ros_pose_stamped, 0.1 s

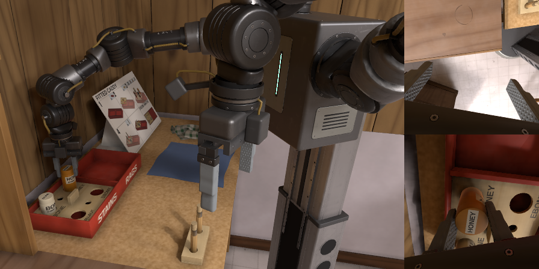R 610 -347 104, 0 0 -100, -98 22 0, 41. L 371 310 418, 0 0 -100, -81 -59 0, 110. Base. Camera 572 669 683, -36 -83 -42, -92 38 3
right_pose: {position: {x: 0.6105, y: -0.3465, z: 0.1040}, orientation: {x: 0.625, y: -0.781, z: -0.001, w: 0.001}}
right_gripper: {position: 0.0406}
left_pose: {position: {x: 0.3705, y: 0.3098, z: 0.4184}, orientation: {x: -0.892, y: 0.452, z: 0.000, w: 0.002}}
left_gripper: {position: 0.1100}
base: {forward: 0.0000, left: 0.0000, turn_left: 0.000}

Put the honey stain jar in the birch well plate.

right_pose: {position: {x: 0.6097, y: -0.3465, z: 0.0978}, orientation: {x: 0.625, y: -0.781, z: -0.001, w: 0.001}}
right_gripper: {position: 0.0014}
left_pose: {position: {x: 0.3701, y: 0.3100, z: 0.4184}, orientation: {x: -0.892, y: 0.452, z: 0.000, w: 0.002}}
base: {forward: 0.0001, left: 0.0000, turn_left: 0.000}
